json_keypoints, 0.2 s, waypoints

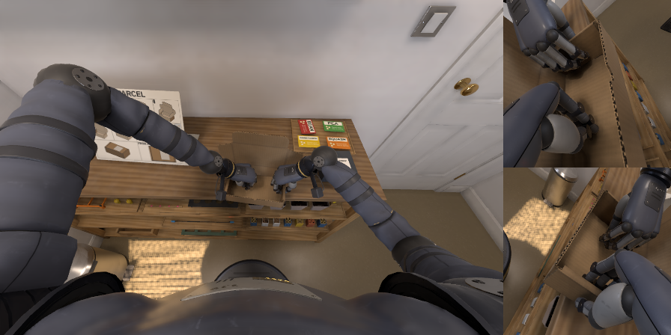R 429 -121 852, 0 -8 -100, 14 99 -8, 4, tips 17 38 123, 23 56 123, 4 57 123, -12 57 120, -28 58 109. L 453 20 837, 9 1 -100, -17 99 0, 0, tips 13 -49 121, 21 -46 124, 5 -52 125, -13 -51 122, -28 -53 109. Base. Head 0 56. Camera 116 -1 1467, 56 0 -83, 0 -100 0
{"right": {"points": [429.7, -111.3, 971.5, 427.7, -133.0, 852.9, 430.9, -109.7, 850.9], "thumb": [16.8, 37.9, 122.5], "index": [23.0, 56.1, 123.3], "middle": [4.0, 56.9, 123.0], "ring": [-12.3, 57.1, 120.3], "little": [-27.9, 58.2, 109.0]}, "left": {"points": [442.0, 18.6, 956.2, 451.2, 30.0, 836.7, 454.6, 10.3, 836.7], "thumb": [12.6, -48.8, 121.2], "index": [20.9, -46.4, 124.0], "middle": [5.3, -52.1, 125.2], "ring": [-12.7, -50.6, 121.5], "little": [-27.7, -53.1, 109.3]}, "base": [0.0, 0.0, 0.000], "head": [0.001, 0.976]}

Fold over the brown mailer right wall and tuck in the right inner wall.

{"right": {"points": [430.5, -109.4, 961.5, 427.8, -130.4, 842.8, 430.8, -108.4, 841.0], "thumb": [15.8, 37.9, 121.6], "index": [21.0, 58.1, 123.3], "middle": [4.0, 58.9, 123.0], "ring": [-12.3, 59.1, 120.3], "little": [-27.9, 59.2, 109.0]}, "left": {"points": [442.7, 20.0, 946.3, 451.2, 32.1, 826.8, 454.6, 12.4, 826.7], "thumb": [20.8, -79.1, 101.5], "index": [18.9, -28.5, 113.6], "middle": [5.3, -41.2, 118.8], "ring": [-12.7, -50.5, 121.5], "little": [-27.5, -53.8, 109.3]}, "base": [-0.5, 0.0, 0.000]}
